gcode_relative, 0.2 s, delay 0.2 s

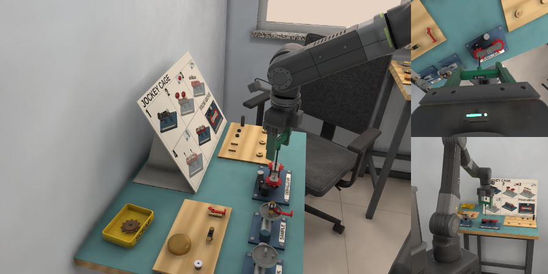R 499 90 154, -1 0 -100, 11 -99 0, 75. Base. Camera 152 750 635, 57 -63 -53, -74 -68 1

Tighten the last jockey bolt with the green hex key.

G91 G1 X-0.5 Y0.0 Z-6.9 A0.0 B0.0 C0.0 S65.0
